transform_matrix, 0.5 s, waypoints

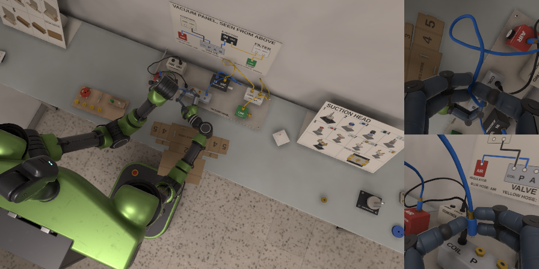R 642 -109 112, 85 51 16, 44 -84 33, 8, tips 0 -13 130, 12 11 132, -12 12 132. L 571 -54 194, -3 7 -100, 93 38 0, 0, tips 0 8 130, 12 -8 131, -12 -7 131. Base. Camera 169 -388 1438, 21 8 -97, 38 -92 0
right matrix: -0.307 0.438 0.845 0.642 0.210 -0.835 0.509 -0.109 0.928 0.333 0.165 0.112; gripper: 0.008; thumb: 0.000 -0.013 0.130; index: 0.012 0.011 0.132; middle: -0.012 0.012 0.132
left matrix: -0.375 0.927 -0.026 0.571 0.924 0.376 0.068 -0.054 0.073 0.002 -0.997 0.194; gripper: 0.000; thumb: 0.000 0.008 0.130; index: 0.012 -0.008 0.131; middle: -0.012 -0.007 0.131
base: 0.000 0.000 0.000

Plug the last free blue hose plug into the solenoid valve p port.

right gripper: 0.000; thumb: 0.000 -0.002 0.123; index: 0.012 0.004 0.127; middle: -0.012 0.005 0.127
left matrix: -0.375 0.927 -0.025 0.572 0.924 0.376 0.068 -0.054 0.073 0.002 -0.997 0.194; thumb: 0.000 0.001 0.125; index: 0.012 -0.002 0.128; middle: -0.012 -0.002 0.128
